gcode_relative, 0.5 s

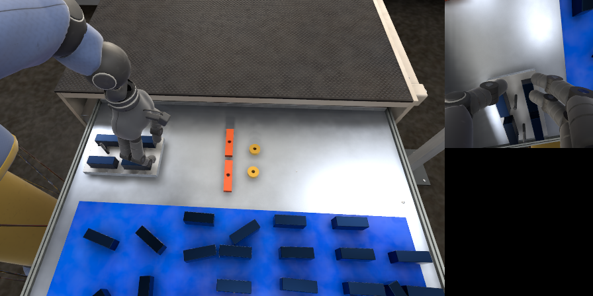R 589 191 109, 2 1 -100, -15 -99 -1, 35, tips 0 -30 177, 15 28 178, -15 28 178. Base. Camera 848 -98 670, -12 49 -86, 98 20 -3

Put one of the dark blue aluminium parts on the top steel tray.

G91 G1 X-28.0 Y-16.4 Z-0.3 A0.0 B-0.1 C14.7 S35.4
